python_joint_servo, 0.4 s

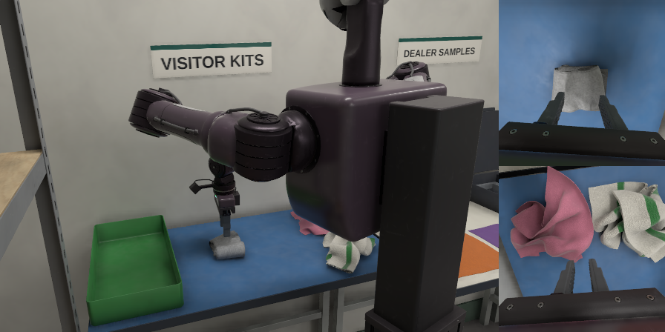R joints 110 56 -121 119 -72 3 78, 408 -240 131, 0 0 -100, -95 30 0, 22. L joints 98 18 -117 92 -64 5 51, 492 64 82, 5 -1 -100, 92 -38 5, 55. Torso joints 749. Base. Camera -469 619 628, 79 -53 -30, -57 -82 -3
right.servo_j([1.924, 0.969, -2.120, 2.078, -1.249, 0.048, 1.368])
right.gripper.move(0.022)
left.servo_j([1.715, 0.322, -2.045, 1.598, -1.113, 0.080, 0.885])
left.gripper.move(0.055)
torso.move(0.749)
base.move(0.000, 0.000, 0.000)

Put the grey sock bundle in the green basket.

right.servo_j([1.923, 0.968, -2.121, 2.073, -1.248, 0.048, 1.365])
left.servo_j([1.695, 0.518, -2.084, 1.933, -0.962, -0.271, 0.964])
